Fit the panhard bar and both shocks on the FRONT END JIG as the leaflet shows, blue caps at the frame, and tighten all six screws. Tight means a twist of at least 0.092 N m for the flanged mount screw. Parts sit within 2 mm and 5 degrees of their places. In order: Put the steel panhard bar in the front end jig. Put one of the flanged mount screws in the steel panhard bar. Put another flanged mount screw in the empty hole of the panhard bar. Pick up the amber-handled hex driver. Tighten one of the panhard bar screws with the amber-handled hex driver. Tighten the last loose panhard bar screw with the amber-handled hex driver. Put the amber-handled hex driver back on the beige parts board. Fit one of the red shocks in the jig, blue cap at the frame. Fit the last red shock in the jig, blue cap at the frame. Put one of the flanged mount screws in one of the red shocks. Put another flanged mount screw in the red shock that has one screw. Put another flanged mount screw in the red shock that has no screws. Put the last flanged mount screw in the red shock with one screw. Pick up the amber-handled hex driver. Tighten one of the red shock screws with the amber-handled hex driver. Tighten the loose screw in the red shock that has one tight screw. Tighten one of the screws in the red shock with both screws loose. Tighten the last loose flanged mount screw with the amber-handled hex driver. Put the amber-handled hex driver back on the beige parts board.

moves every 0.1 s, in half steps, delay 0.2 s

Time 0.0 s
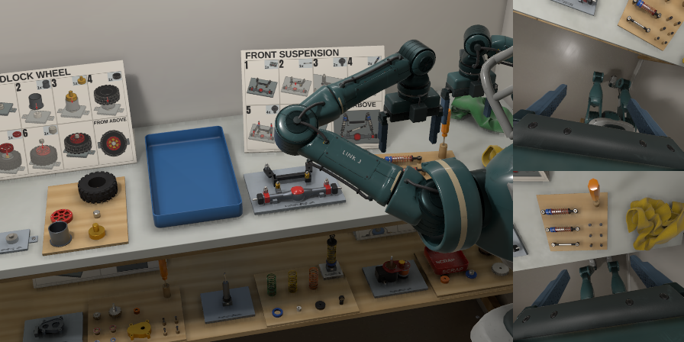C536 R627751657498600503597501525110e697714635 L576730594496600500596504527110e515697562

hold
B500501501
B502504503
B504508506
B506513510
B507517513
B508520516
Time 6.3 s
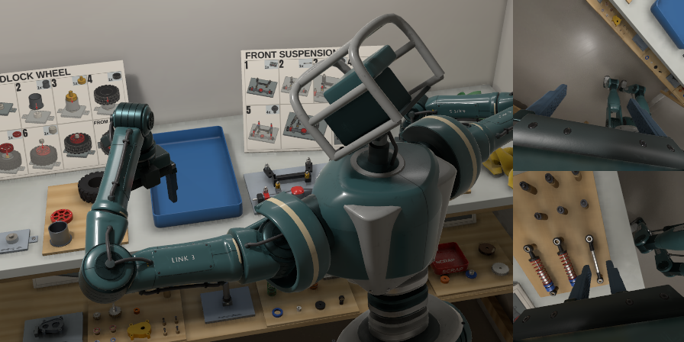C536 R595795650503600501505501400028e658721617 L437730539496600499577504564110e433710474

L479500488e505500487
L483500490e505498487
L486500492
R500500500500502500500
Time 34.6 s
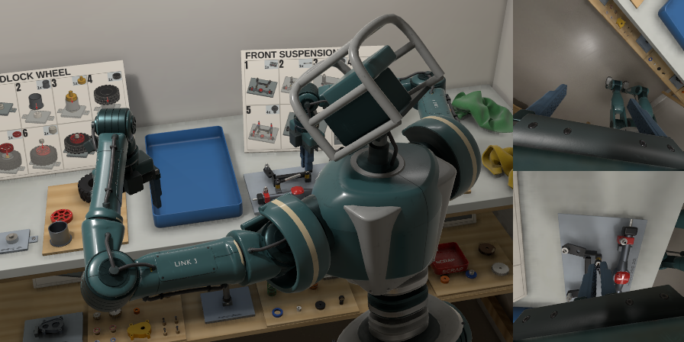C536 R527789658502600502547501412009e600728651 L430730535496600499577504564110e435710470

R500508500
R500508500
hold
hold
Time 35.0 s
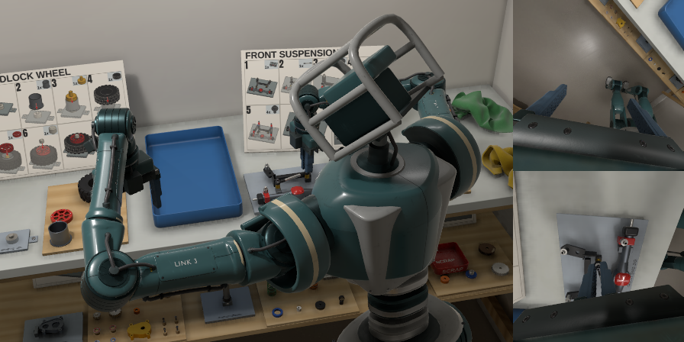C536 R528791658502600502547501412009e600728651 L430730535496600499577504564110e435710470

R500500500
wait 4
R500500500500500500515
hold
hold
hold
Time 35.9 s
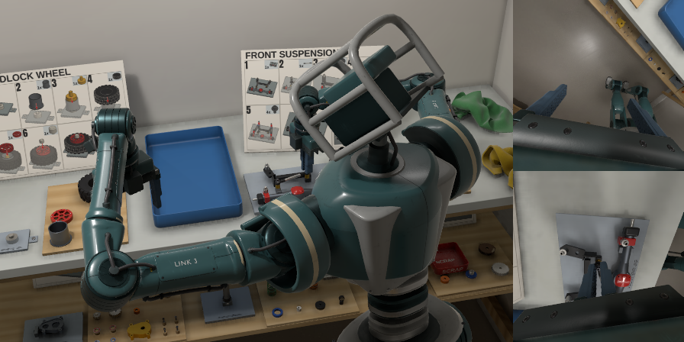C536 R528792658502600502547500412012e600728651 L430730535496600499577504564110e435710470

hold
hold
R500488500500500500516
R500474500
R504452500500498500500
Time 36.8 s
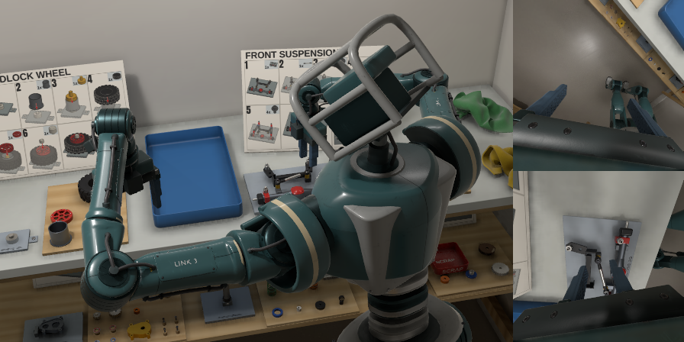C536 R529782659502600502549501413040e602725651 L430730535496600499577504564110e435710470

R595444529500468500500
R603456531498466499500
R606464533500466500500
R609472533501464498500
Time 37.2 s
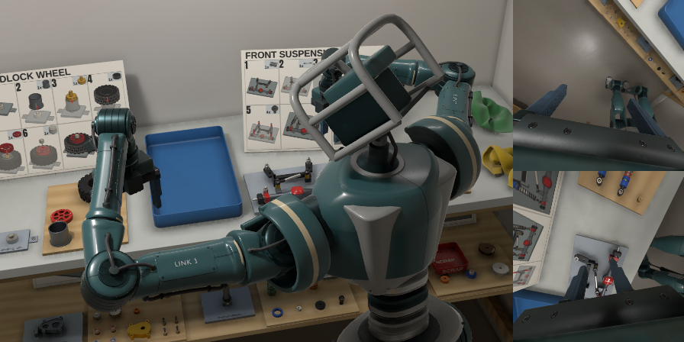C536 R546766664501600503565501424040e617720648 L430730535496600499577504564110e435710470

R609474533499464497500
R610478534498464499500
R610484534500464500500
R613490533501462498500
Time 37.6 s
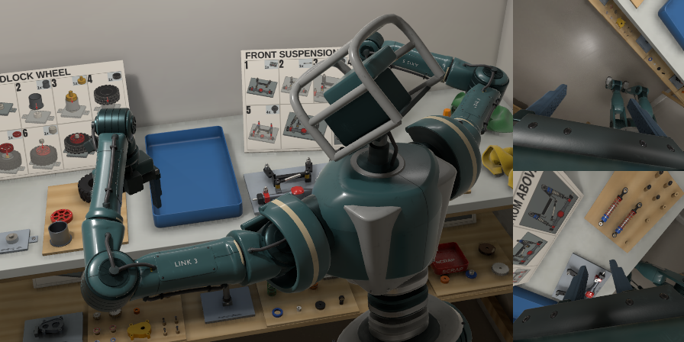C536 R570759672501600503583501444040e634720640 L430730535496600499577504564110e435710470

R611494532501462498500
R610496531500462500500
R608496530500464500500
R602502528501466498500
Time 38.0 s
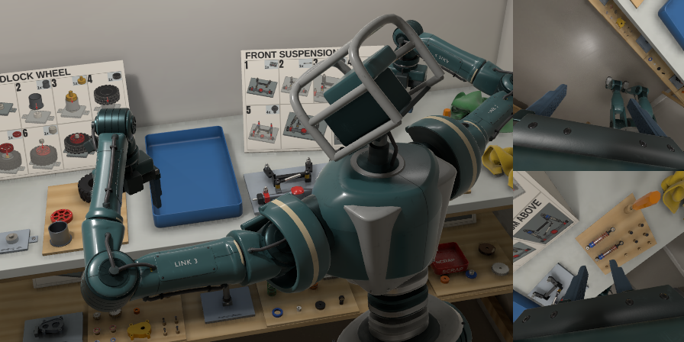C536 R594757680500600503595501469040e647721630 L430730535496600499577504564110e435710469

R593508528501468498500
R577512523499474497500
R558514516501480498500
R537514513501488498500
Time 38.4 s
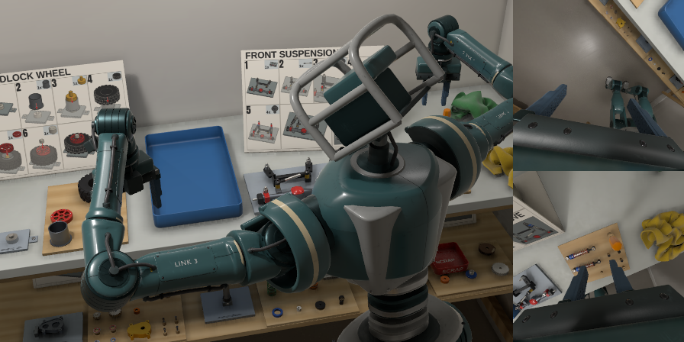C536 R616757687499600503600501495040e654721623 L430730534496600499577504564110e435710469

R519514507500494500500
hold
R502502501
R500500500
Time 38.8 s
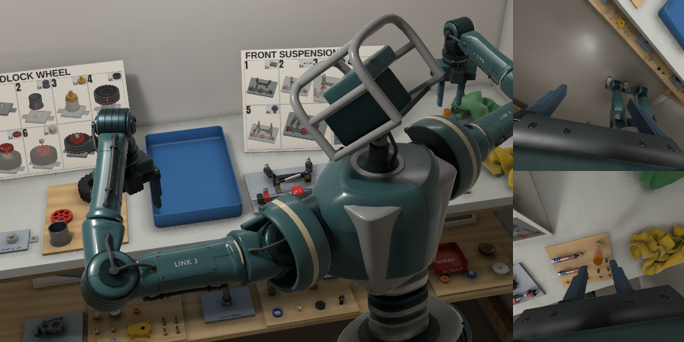C536 R625760689499600503600501505040e655722621 L430730534496600499577504564110e435710469

hold
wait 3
R501508503
R501518503500498500500
R501534503
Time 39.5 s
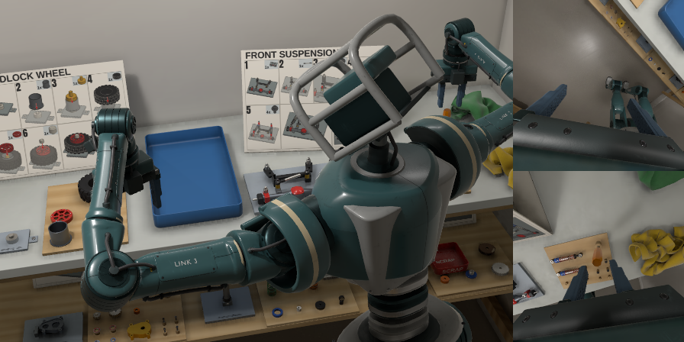C536 R625760690499600503600501505040e655722621 L430730535496600499577504564110e435710470

R501550503
R501560503
R501560503
R502552501
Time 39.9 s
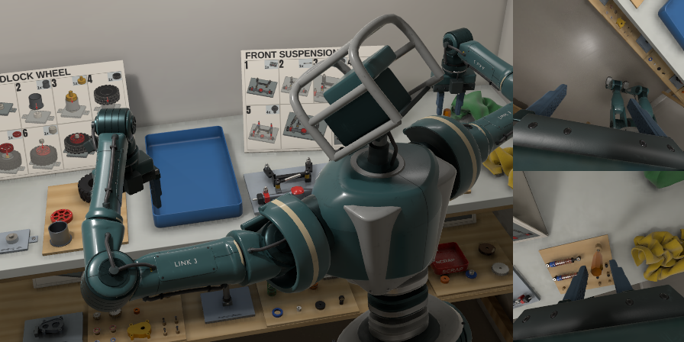C536 R625769690499600503600501506040e656722621 L430730535496600499577504564110e435710470

R500544500
R500530500
R500518500
R500508500
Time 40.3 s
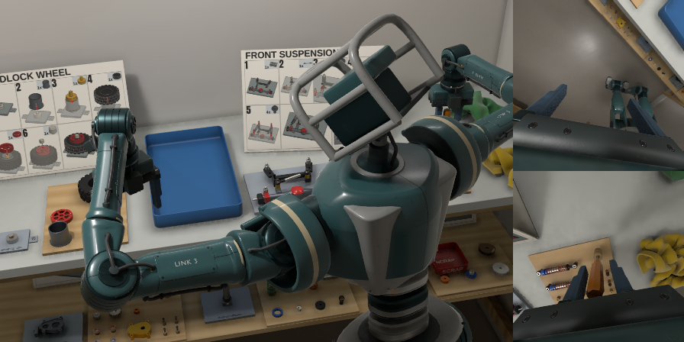C536 R626780691499600503600501506040e656722620 L430730535496600499577504564110e435710470

hold
hold
R500500500500500500495
hold
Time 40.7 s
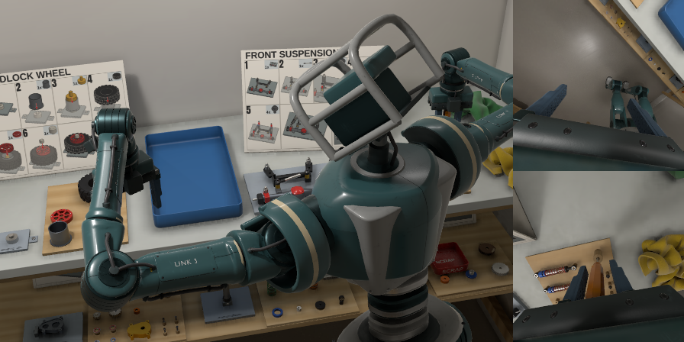C536 R626782691499600503600501506040e656722621 L430730535496600499577504564110e435710470

R500500500500500500495
hold
R500500500500500500495
hold
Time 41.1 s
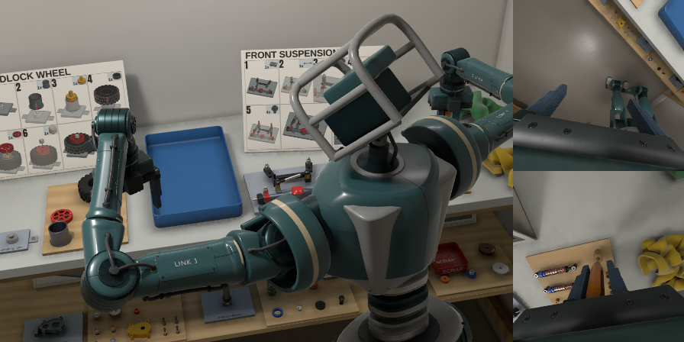C536 R626782691499600503600501506030e656722621 L430730535496600499577504564110e435710470

R500500500500500500495
hold
R500500500501500498495
hold
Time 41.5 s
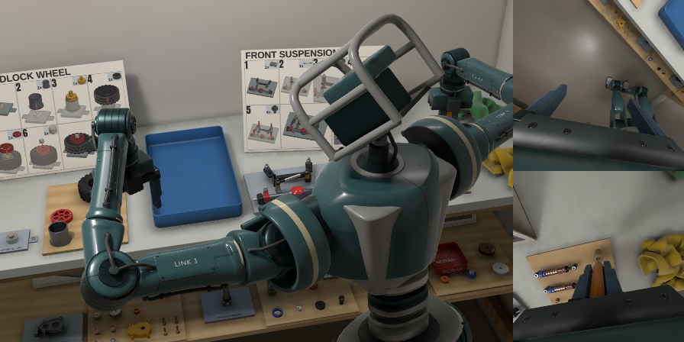C536 R626782691499600503600501506021e656722620 L430730535496600499577504564110e435710470

R500500500500500500500
hold
R500500500500500500505
hold
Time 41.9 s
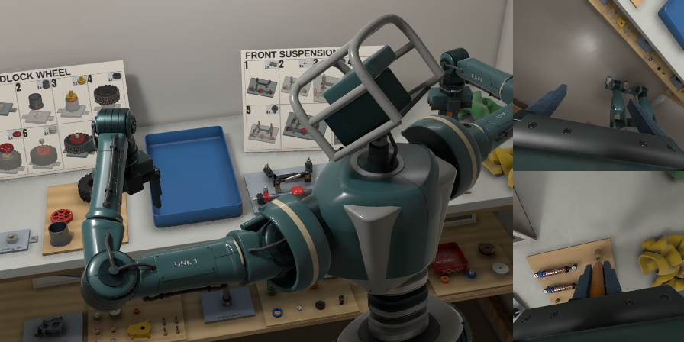C536 R626782691499600503600501506020e656722620 L430730535496600499577504564110e435710470

hold
R500488500
R502476501
R500458500
R497444501
R491444499500498500500
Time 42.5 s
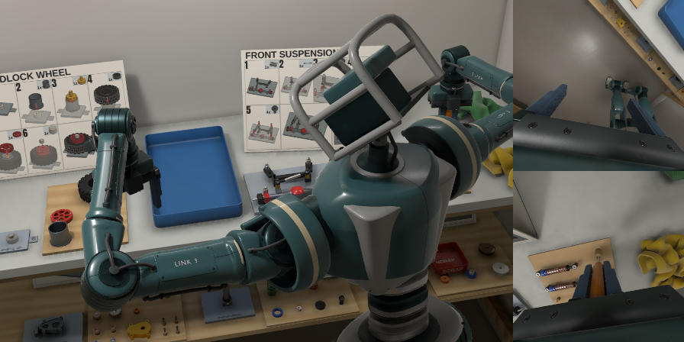C536 R626779691499600503600501506020e656722620 L430730535496600499577504564110e435710470

R483452494500494500500
R457464486498488499500
R432472478498482499500
R409478469500476500500
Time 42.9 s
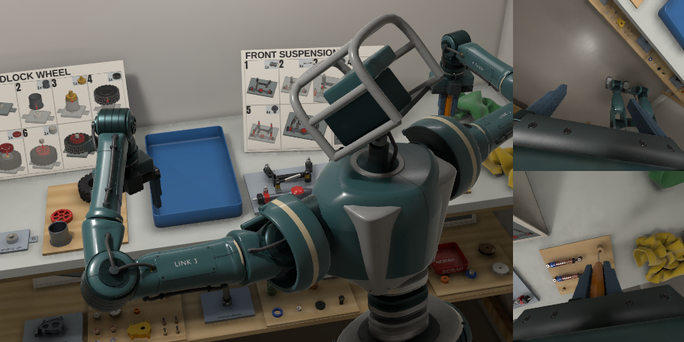C536 R624768690499600503600501508020e656721621 L430730535496600499577504564110e435710470

R398480464500472500500
R394486462500472500500
R393490461499472502500
R394494462499470502500
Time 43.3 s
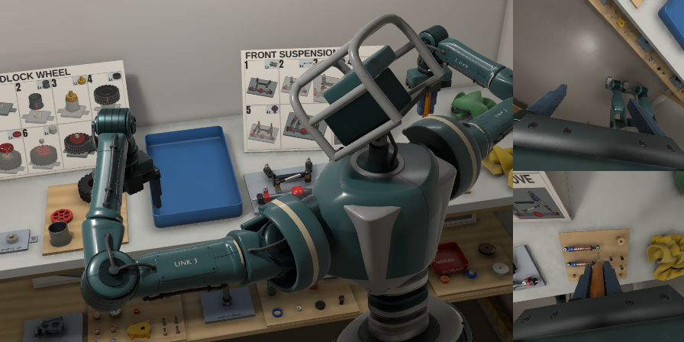C536 R608763685499600503597500522020e652722626 L430730535496600499577504564110e435710470

R393494464499470502500e451494543 Le501500498
R390496466500470500500
R387496467500470500500
R391500465497472501500
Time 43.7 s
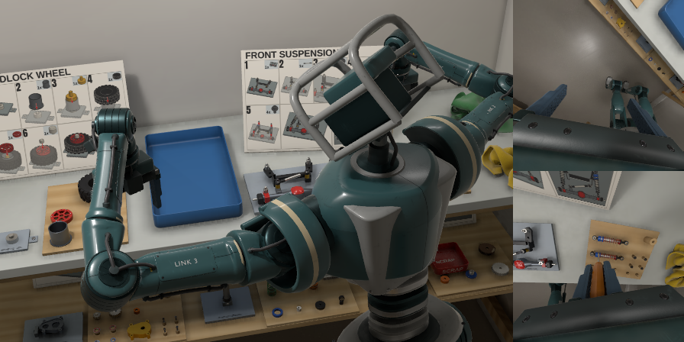C536 R584761676498600503590500544020e643722634 L430730535496600499577504564110e435710469

R394500467499472502500
R391502465500470500500
R390504462500470500500
R391504460499470502500e412494526
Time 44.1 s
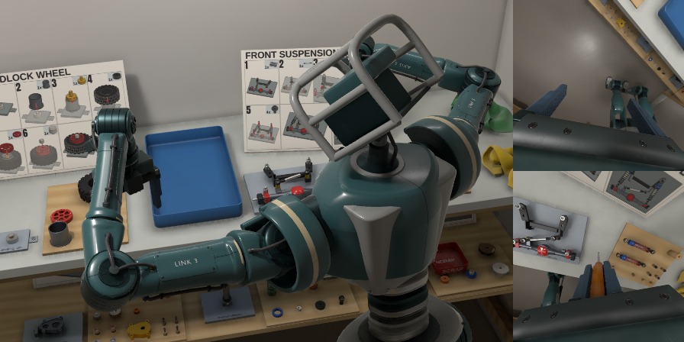C536 R556760668498600502576501565020e626721644 L430730535496600499577504564110e435710469

R393504461501472503500e409494520
R393506461502472501500e403494514
R394510462500472500500
R404510466500474500500
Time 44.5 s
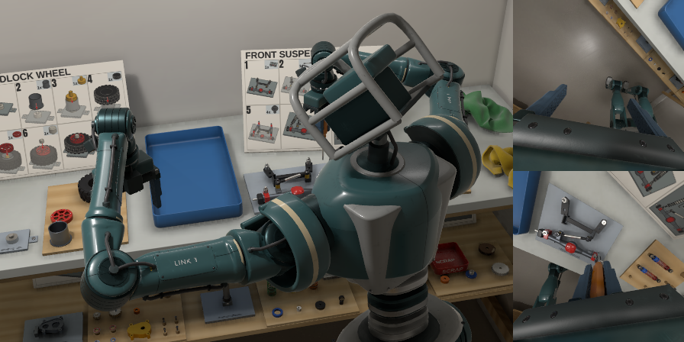C536 R532761659497600501560501580020e606720650 L430730535496600499577504564110e435709469

R417512471500476500500
R436516478501482503500
R455520485501488503500
R477520491
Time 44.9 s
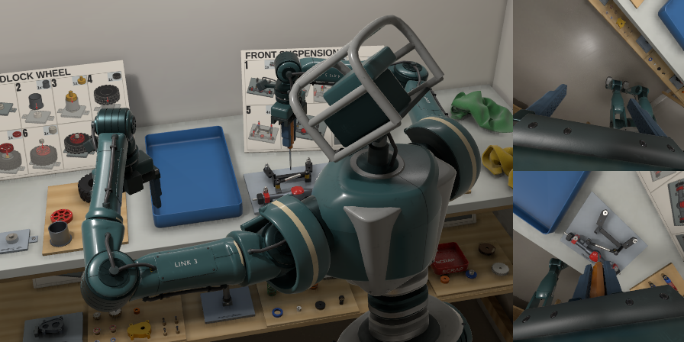C536 R510764651498600500543500590020e585720651 L430730535496600499577504564110e435710470

R492516498500498500500
hold
hold
hold
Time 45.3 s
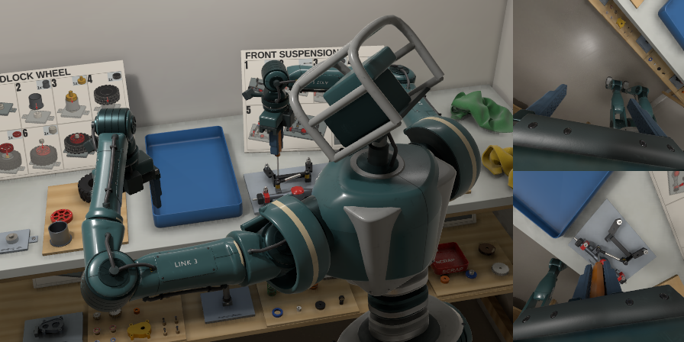C536 R504768649497600501537501593020e579722650 L430730535496600499577504564110e435710470

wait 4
R500502500
R499504502
R499508502
R497510501499508502500
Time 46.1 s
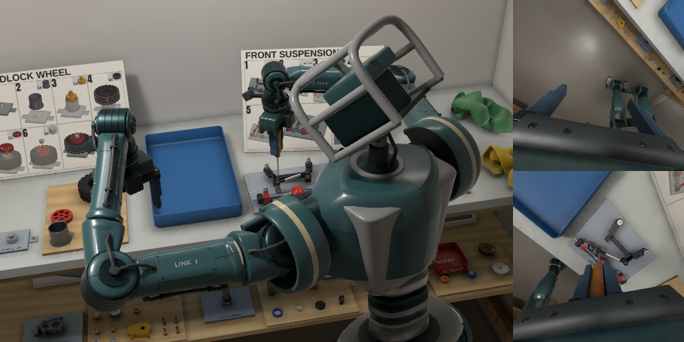C536 R504768649497600500537501593020e579722650 L430730535496600499577504564110e435710470

R500506500499546502500
R502502501500588500500
R502502501500608500500
R499502502498612499500
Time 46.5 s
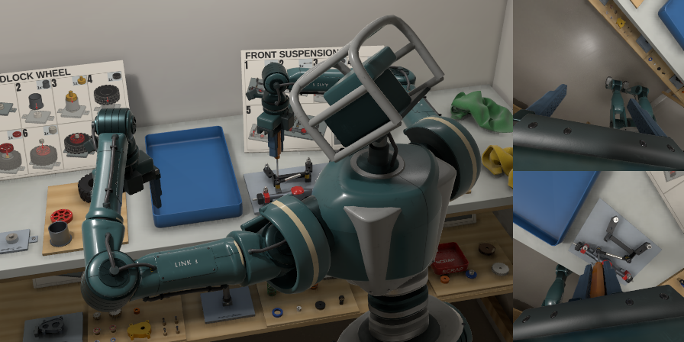C536 R504769650497600500551501586020e580723650 L430730535496600499577504564110e435710470

R501502503498612499500
R502502501500612500500
R502502501502612501500
R500502500500612500500
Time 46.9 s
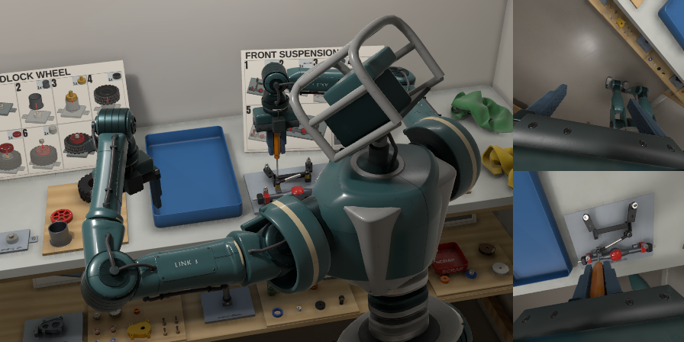C536 R506769650499600502600501510020e579723650 L430730535496600499577504564110e435710470

R500502500500612500500
R500502500500610500500
R501502498502612501500
R501502498502612501500
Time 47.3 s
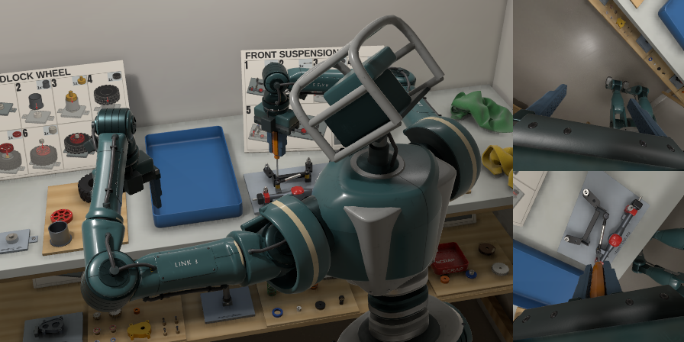C536 R508769648502600502573500432020e580724650 L430730535496600499577504564110e435710470

R500500500500612500500e502492501
R500500500500612500500
R498500499500612500500
R498500499502612501500
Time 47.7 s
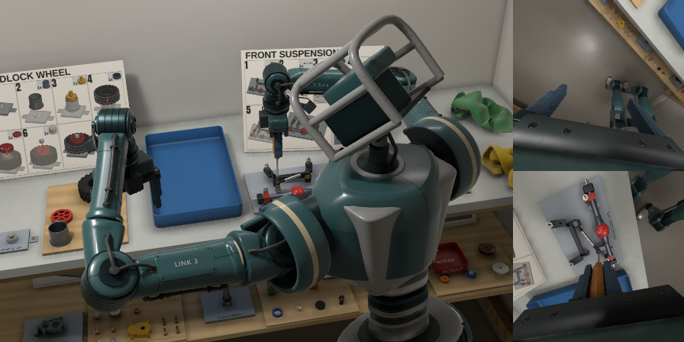C536 R508769646503600500497500400020e580723650 L430730535496600499577504564110e435710470

R498500499502612501500
R497500501500612500500
R497500501500612500500
R497500501503612499500
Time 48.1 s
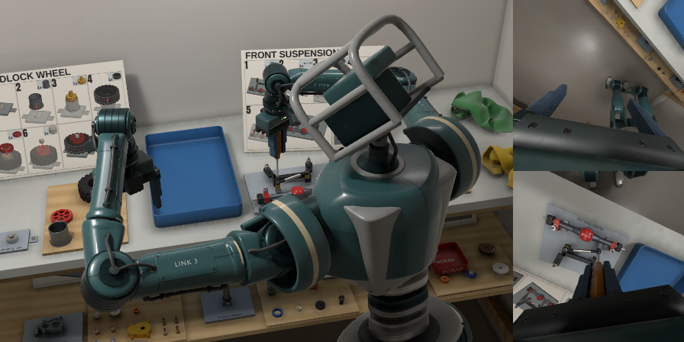C536 R506769645502600498424500436020e580723650 L430730534496600499577504564110e435710470

R497500501503612499500
R497500501500612500500
R499500502500612500500
R497500501502612501500
